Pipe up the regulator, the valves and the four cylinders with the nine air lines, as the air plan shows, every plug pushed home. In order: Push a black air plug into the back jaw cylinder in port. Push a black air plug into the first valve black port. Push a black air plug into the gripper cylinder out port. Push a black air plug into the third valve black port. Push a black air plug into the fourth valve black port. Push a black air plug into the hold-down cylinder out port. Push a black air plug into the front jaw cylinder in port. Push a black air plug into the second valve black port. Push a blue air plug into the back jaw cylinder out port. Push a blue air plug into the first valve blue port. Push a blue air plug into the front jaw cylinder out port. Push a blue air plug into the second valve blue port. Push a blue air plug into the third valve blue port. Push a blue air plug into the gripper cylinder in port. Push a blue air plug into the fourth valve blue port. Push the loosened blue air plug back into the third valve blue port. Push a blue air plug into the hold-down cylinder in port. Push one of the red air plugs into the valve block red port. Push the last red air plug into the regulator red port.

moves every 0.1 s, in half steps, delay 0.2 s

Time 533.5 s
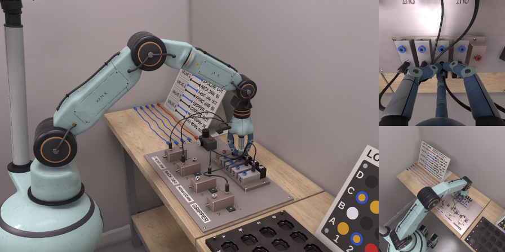C526 R543666541500600501509499600005t500492646i510505646m489505647e468566519

R500496500
R498492500
hold
hold
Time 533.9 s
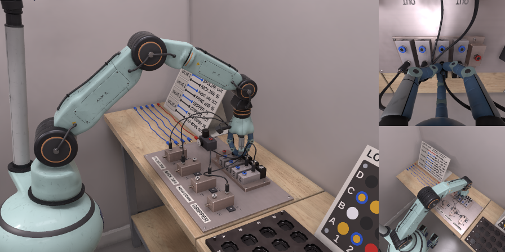C526 R543666541500600501509499600005t500492646i510505647m489505647e467565519

hold
hold
hold
R500500498
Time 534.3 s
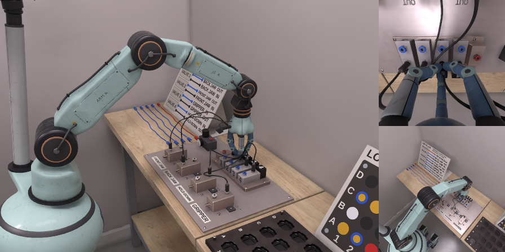C526 R543666541500600501509499600005t500492646i510505647m489505647e467565519

R499506494
hold
R498506496
R498508496
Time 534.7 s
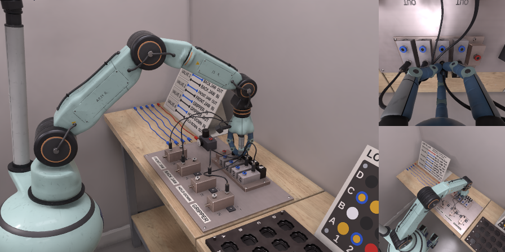C526 R543665541500600501508499600005t500492646i510505647m489506647e467565519

R500510496
R500512496
R498512496
R500514496
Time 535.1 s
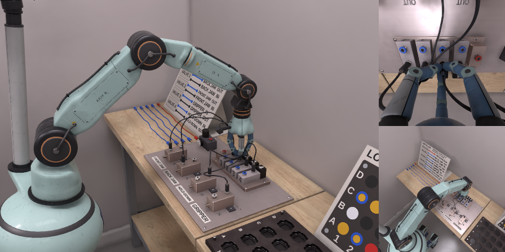C526 R543666541501600501508499600005t500492646i510505647m489506647e467565519

R500514498
R500516498
R500520498
R498520498
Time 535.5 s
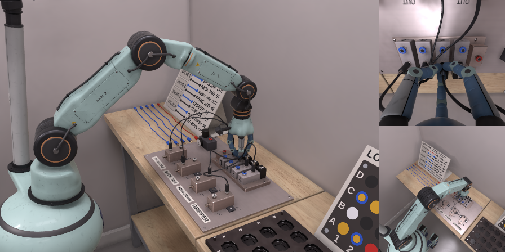C526 R543667541501600501508499600005t500492646i510505647m489506647e468566519

R498518498
R498516498
hold
hold
hold
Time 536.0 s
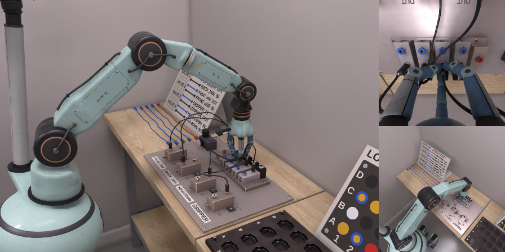C526 R543668541501600501508499600005t500492646i510505646m489505647e468566519

hold
R500518498
hold
R498520498
R498522498
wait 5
